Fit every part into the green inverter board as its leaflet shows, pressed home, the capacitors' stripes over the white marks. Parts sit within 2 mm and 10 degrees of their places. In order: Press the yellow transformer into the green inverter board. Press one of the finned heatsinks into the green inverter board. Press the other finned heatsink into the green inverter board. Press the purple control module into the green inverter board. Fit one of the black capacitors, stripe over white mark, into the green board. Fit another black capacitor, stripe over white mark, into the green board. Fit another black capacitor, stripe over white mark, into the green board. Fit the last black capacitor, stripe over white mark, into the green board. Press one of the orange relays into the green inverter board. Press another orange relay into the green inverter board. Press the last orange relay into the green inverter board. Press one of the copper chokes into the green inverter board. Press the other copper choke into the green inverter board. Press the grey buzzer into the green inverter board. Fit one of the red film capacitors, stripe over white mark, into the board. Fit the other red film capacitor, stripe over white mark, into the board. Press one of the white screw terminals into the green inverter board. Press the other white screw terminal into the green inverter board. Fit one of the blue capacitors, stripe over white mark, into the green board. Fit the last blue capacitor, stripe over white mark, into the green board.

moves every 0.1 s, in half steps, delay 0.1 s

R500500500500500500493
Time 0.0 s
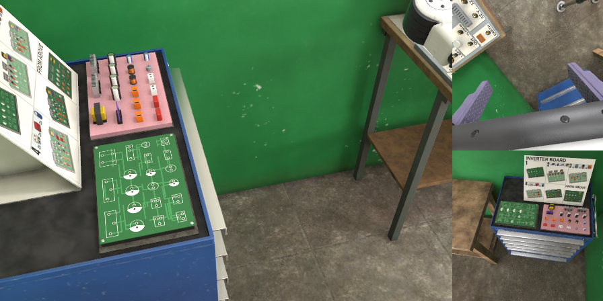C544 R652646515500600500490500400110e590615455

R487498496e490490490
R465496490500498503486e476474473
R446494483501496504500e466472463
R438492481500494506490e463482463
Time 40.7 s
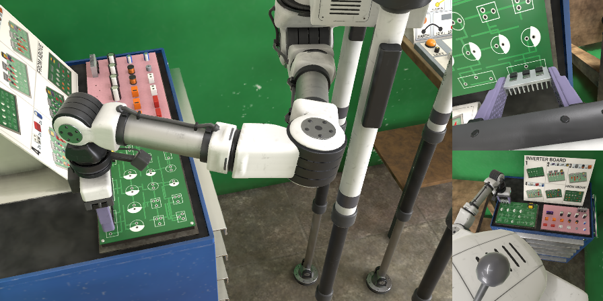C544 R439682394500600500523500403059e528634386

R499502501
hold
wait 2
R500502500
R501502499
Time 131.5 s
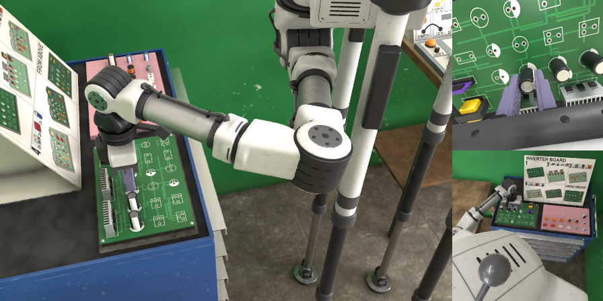C544 R446684415499600500523500403021e531637385

R500502500
hold
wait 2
R500502500
R500506500
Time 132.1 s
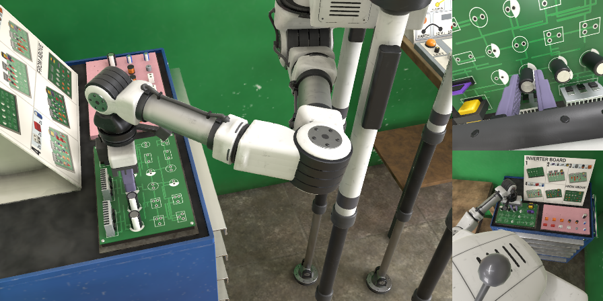C544 R445685415499600500523500403021e531637385

R500510500
R500512500
R500512500
hold
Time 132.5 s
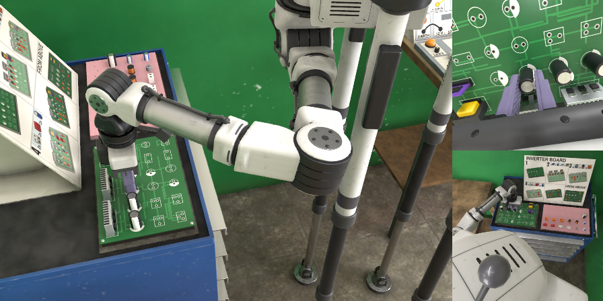C544 R445686415499600500523500403021e531638385

hold
R500508500
hold
R500508500
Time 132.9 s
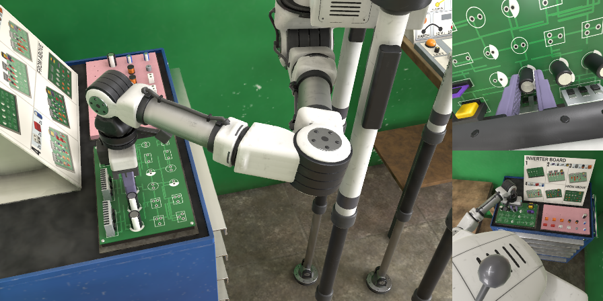C544 R445687415499600500523500403021e531639385

R500508500
R500510500
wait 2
R500504500
hold
R503504500
R503502500
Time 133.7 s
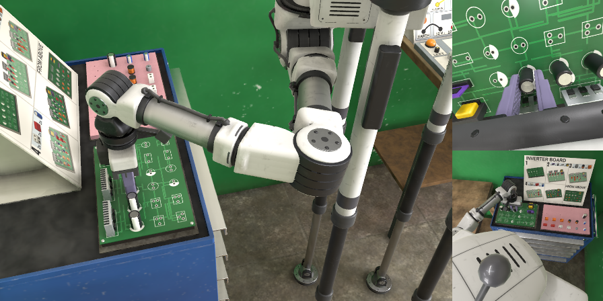C544 R445687415499600500523500403021e531639385

hold
hold
hold
hold
hold
R503500500
R503498500
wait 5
R500500500500500500500
hold
hold
hold
R500500500500500500515
R500500500500500500510
hold
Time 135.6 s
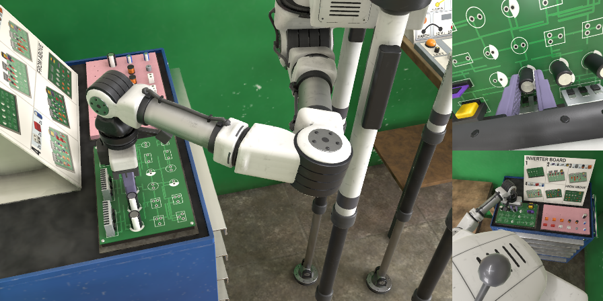C544 R445687415499600500523500403021e531639385

hold
hold
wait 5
R500498500
hold
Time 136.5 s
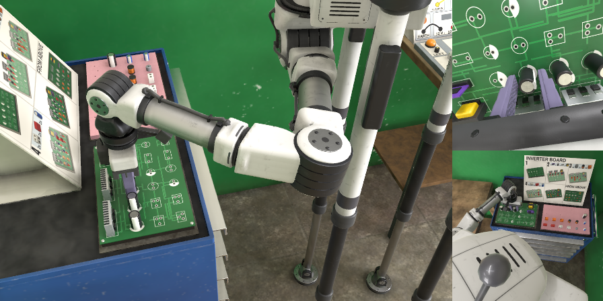C544 R445686415499600500523500403031e531639385

hold
hold
R500490500
R500478500
R500470500
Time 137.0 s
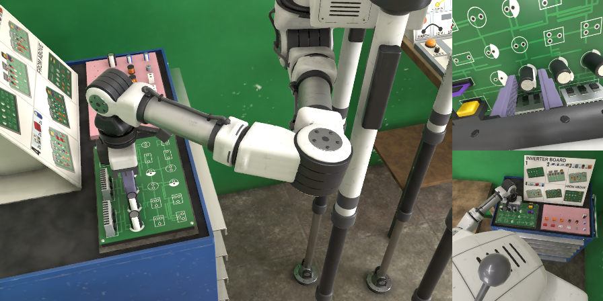C544 R445684415499600500523500403031e531638385

R500466500
R499462510
R497462520
R493472533
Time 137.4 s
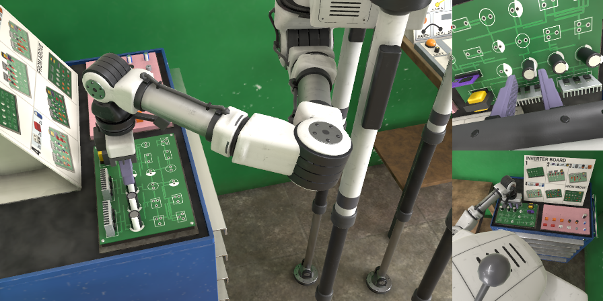C544 R445677417499600500523500403031e529634386

R489484542e469480506
R483492551e463482506
R481496560e456486507
R479500569501500499500e449492509
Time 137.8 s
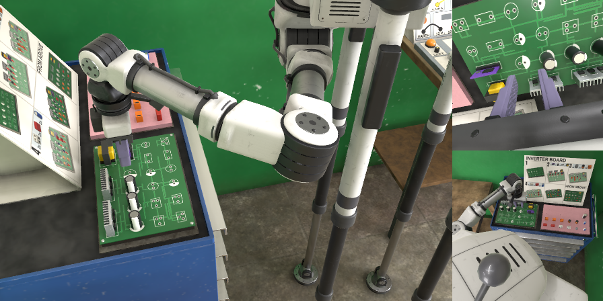C544 R442674428499600500523500403031e522631387

R479502575e443492512
R476502578e439490516
R475500582
R476502592500500500500
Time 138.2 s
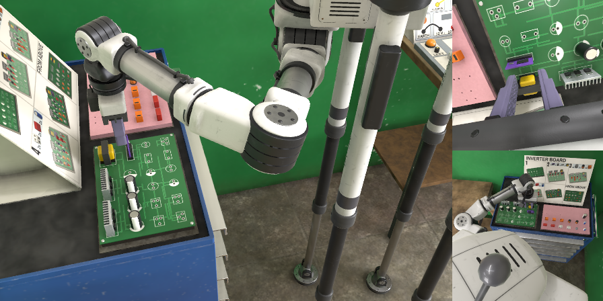C544 R438675444500600500523500403031e509629390

R478502599
R478502602e420484536
R477500603e420482541
R477498603e418484549
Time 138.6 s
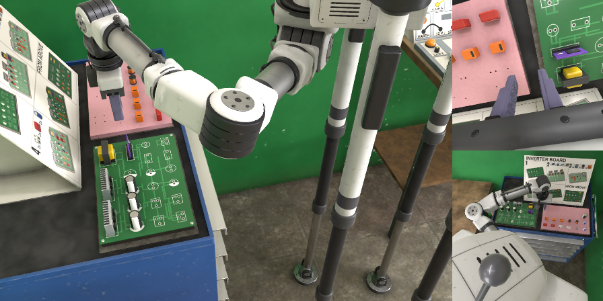C544 R433675465500600499523499403031e493626398

R475498602e420490553
R472498599e423488558
R471500598e427490563
R472502593e431494564
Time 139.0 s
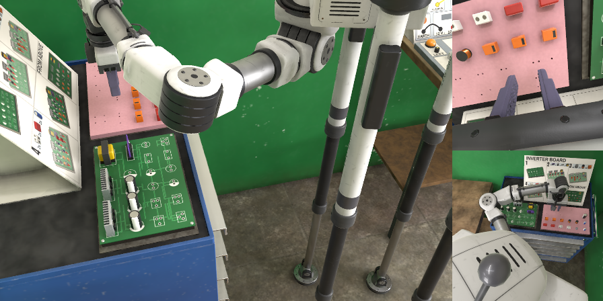C544 R428675486500600499523499403031e476624410

R472500588e438496563
R475500582e445496561
R478502579e451496561
R479502575e458496560
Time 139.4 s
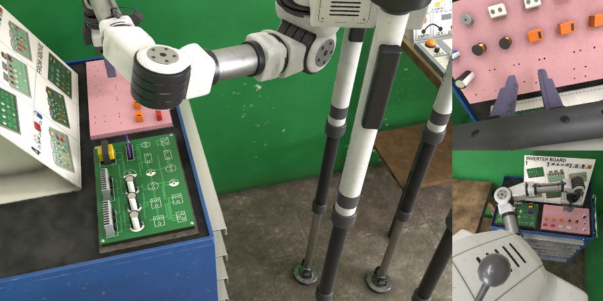C544 R423675503500600500523500403031e464623424

R482502572
R485500567
R485500561
R486502557
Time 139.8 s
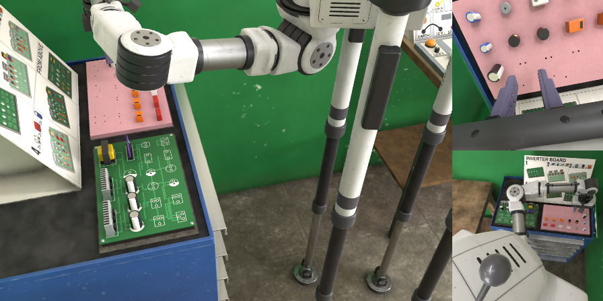C544 R419675517500600500523500403031e457623436

R488504552
R488510547e482498541
R490516538
R496524524
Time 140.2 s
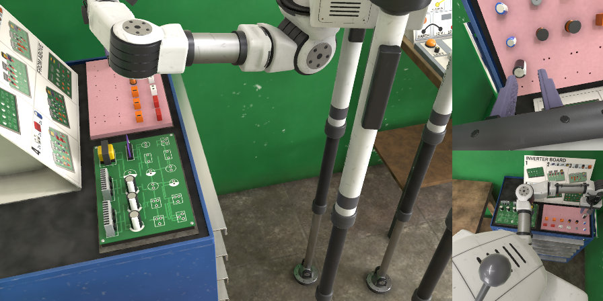C544 R417677527500600499523500403031e453623445

R497530511
R499532501
R500530500
R501524499
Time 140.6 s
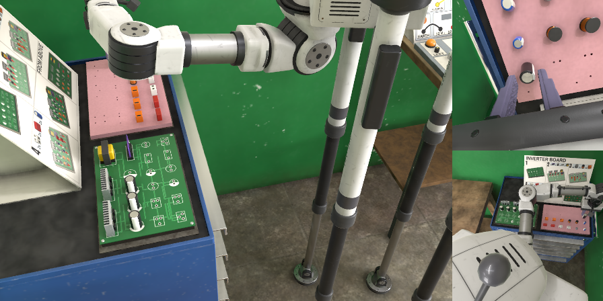C544 R417683529500600500523500403031e452627445

R503520500
R500518500
R500514500
hold
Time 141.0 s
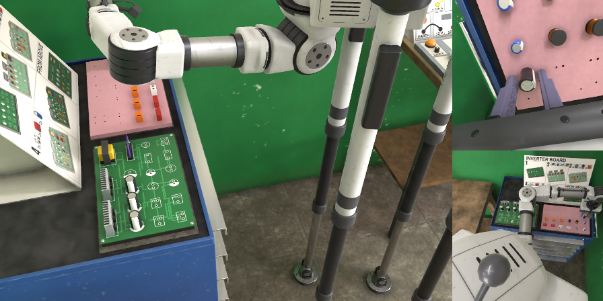C544 R417687529500600500523500403031e452629445

hold
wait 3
R499500501
R499500501500500500469
hold
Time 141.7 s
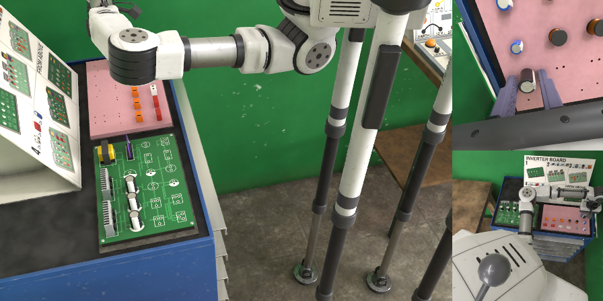C544 R417687529499600500523500403031e452629445

hold
hold
hold
hold
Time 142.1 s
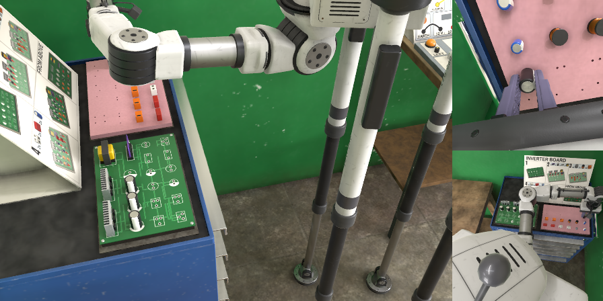C544 R417687529500600500523500403021e452629445

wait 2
R500492500
R500482500
R500472500
R500468500e504478501
R501462499
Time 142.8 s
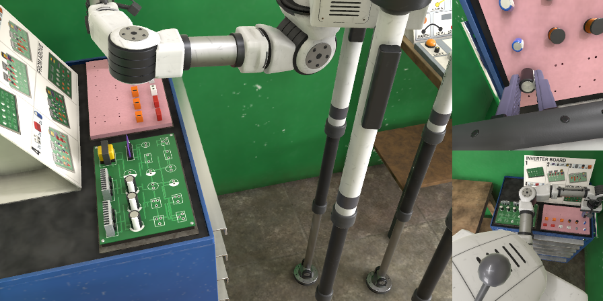C544 R417683529500600500523500403021e452626445

R503458494
R507460484
R510466473
R513474462
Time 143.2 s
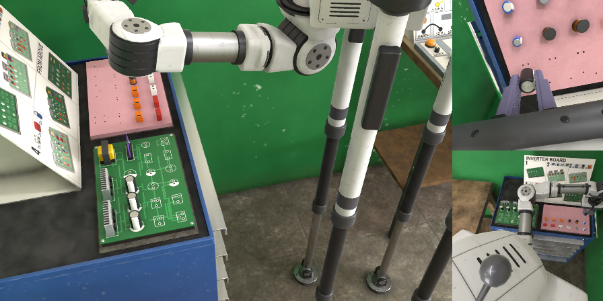C544 R418675527499600500523500403021e454622443

R512482453e521486459
R514490446
R515494439
R515500431
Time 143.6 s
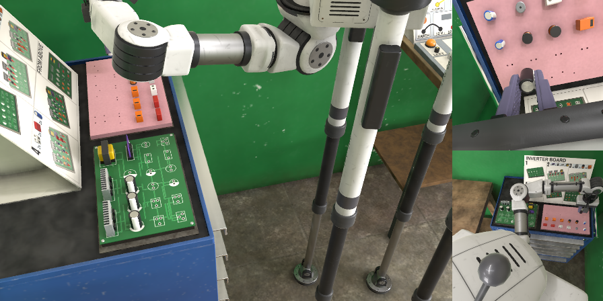C544 R420671517499600500523500403021e459621433

R518500425
R522500418e546500433
R525500412e555498430
R526498405e563502428
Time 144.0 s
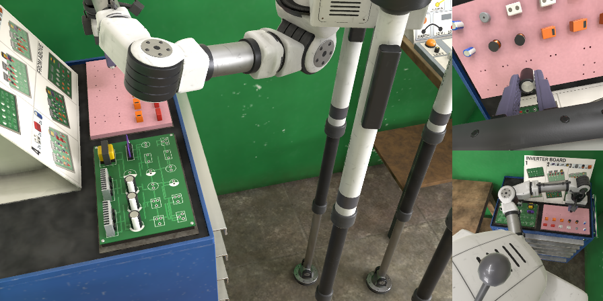C544 R424671500499600500523500403021e468621419

R528500401e569510427
R528500398e573510432
R529500399e576510437
R528500407e575512444
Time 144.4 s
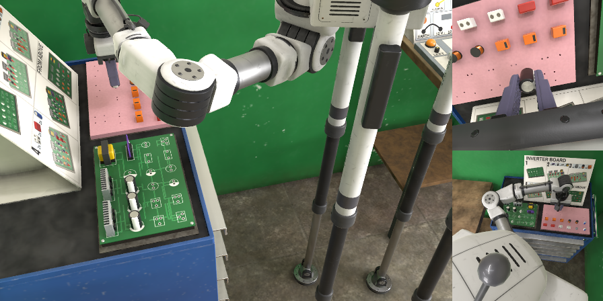C544 R430671480499600500523500403021e483624404

R526502414e570512452
R524502419e568512460
R521500422e565510466
R519502424e561512470
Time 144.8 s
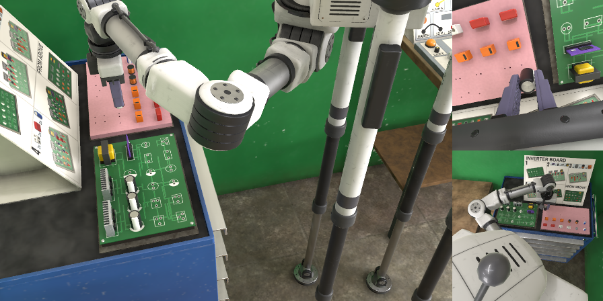C544 R435672462499600500523500403021e498626395

R518500428
R517502432
R515500436
R515500439
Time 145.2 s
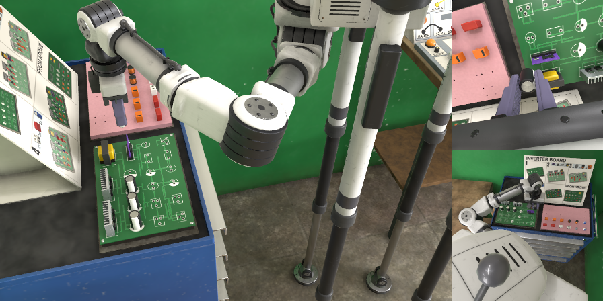C544 R439672447499600500523500403021e509629390

R517500441e549504487
R515502445
R512504448
R511508455
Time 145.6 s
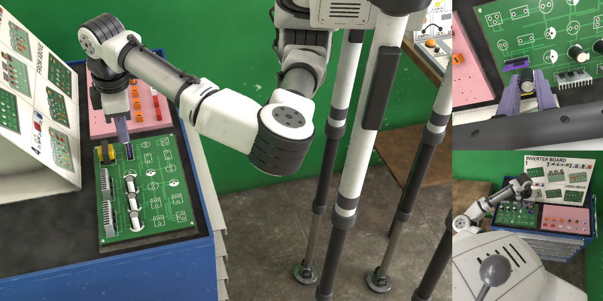C544 R442672435499600500523500403021e518631388

R511512460
R510520470
R506526480
R501528490
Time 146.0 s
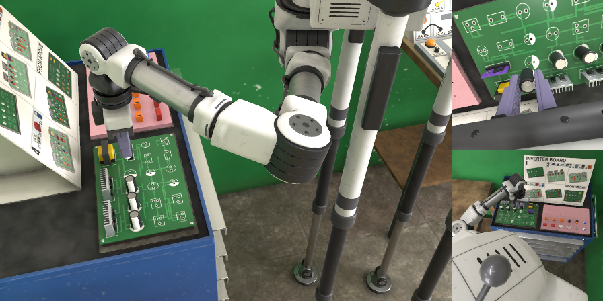C544 R444675427499600500523500403021e523634386

R499526496e504508499
R499524499e504506499
R500522500
R500518503
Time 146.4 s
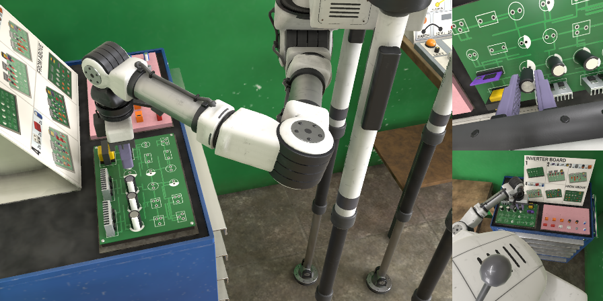C544 R444681426500600500523500403021e524636386

R500512503
R499506501
hold
hold
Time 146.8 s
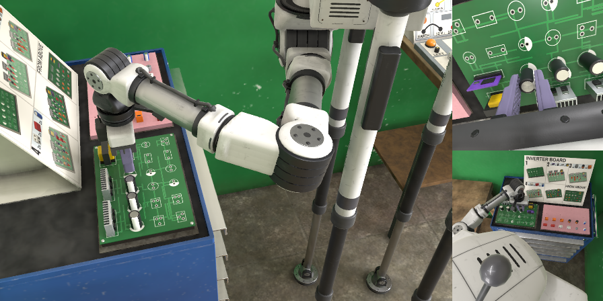C544 R443683427500600500523500403021e523637386

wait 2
R500502500
R497504500
R497506500
R500506500
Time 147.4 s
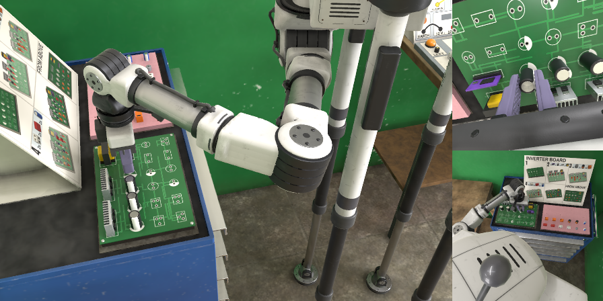C544 R443683427500600500523500403021e523637386

R500504500
R500502500
hold
hold
hold
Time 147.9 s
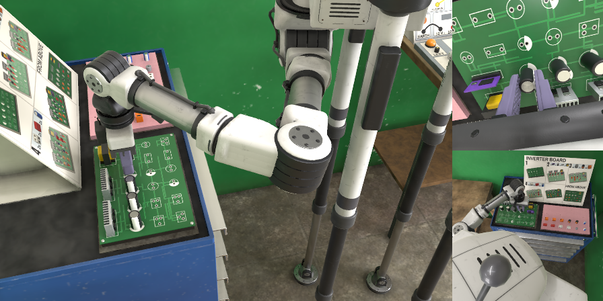C544 R443684427500600500523500403021e523638386

R500502500
R500506500
R500510500
R500512500
R500512500
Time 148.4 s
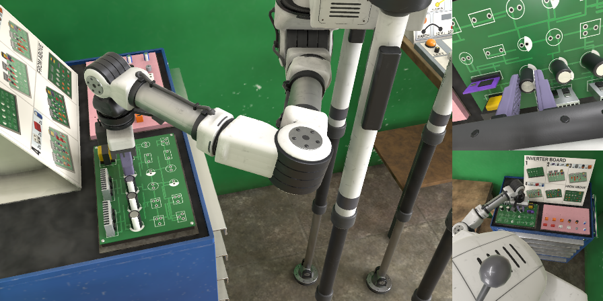C544 R443685427499600500523500403021e523639386

hold
hold
hold
R500508500
R500510500
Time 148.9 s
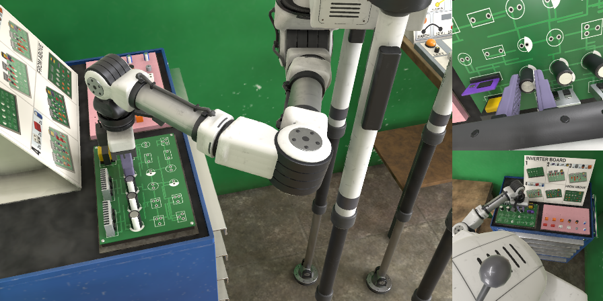C544 R443686427499600500523500403021e523639386

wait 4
R500502500
R501504499
R501502499
R501500499
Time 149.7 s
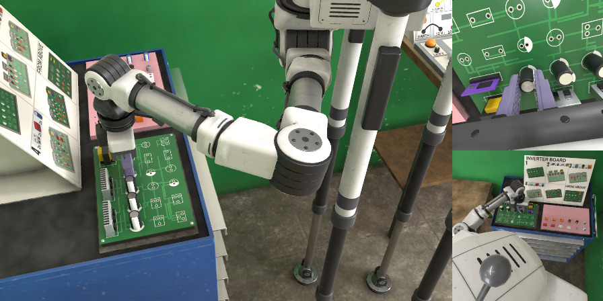C544 R443686427499600500523500403021e523639386

hold
hold
hold
hold
hold
R501498499
R501496499
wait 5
R500500500500500500500
hold
hold
hold
R500500500500500500515
R500500500500500500510
hold
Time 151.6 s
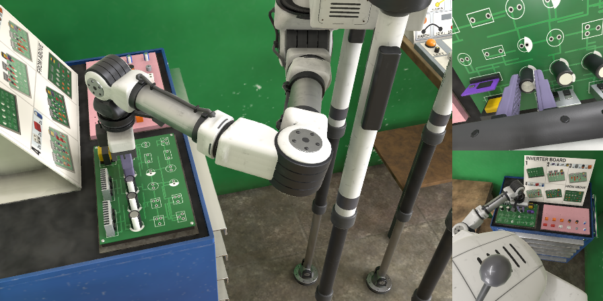C544 R443686427499600500523500403023e523639386

hold
hold
hold
hold
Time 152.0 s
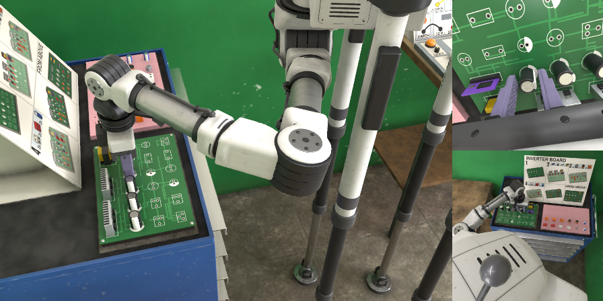C544 R443686427499600500523500403031e523639386

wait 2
R500490500
R500480500
R500474500
R501474501
R501470504
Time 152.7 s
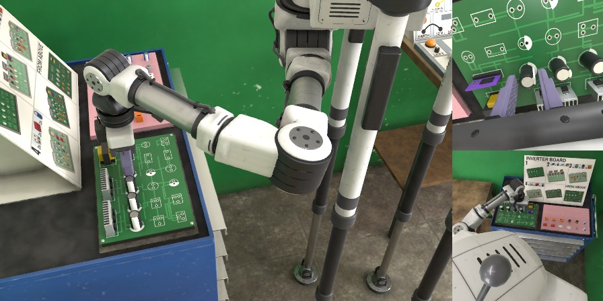C544 R443682427499600500523500403031e523637386

R500468508
R499474521
R500480534
R499490544e477482506
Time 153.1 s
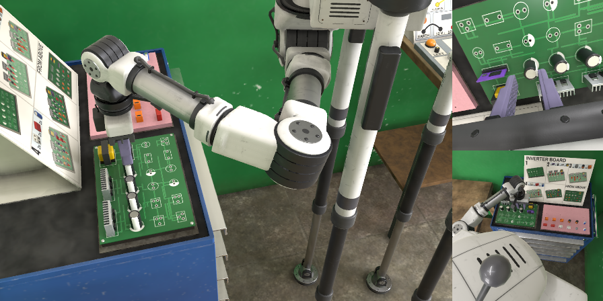C544 R443676430499600500523500403031e521634387

R499496550500500500504
R500500554
R500502557
R497502559
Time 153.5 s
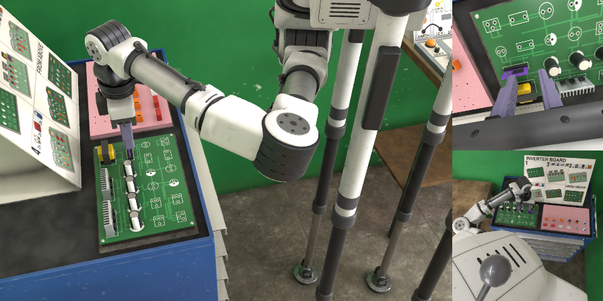C544 R443675440499600500523500403031e515632388

R496500564501500499504
R495498562501500499497e453486516
R493498561e455484517
R497498559500500500500
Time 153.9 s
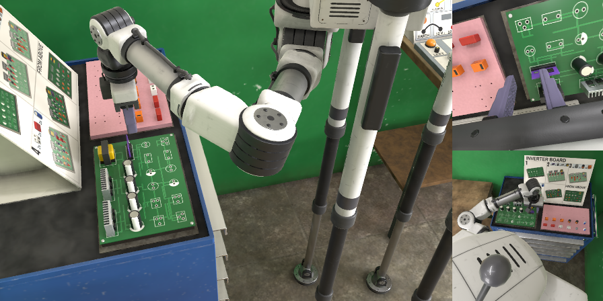C544 R442675453500600500523500403035e506630391

R500498557
R500500554
R499506550
R499512544
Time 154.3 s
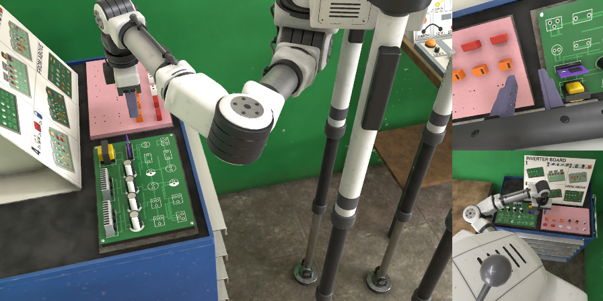C544 R442675465500600500523500403032e497629395

R499516535
R500524523e483502509
R500530511
R500532503
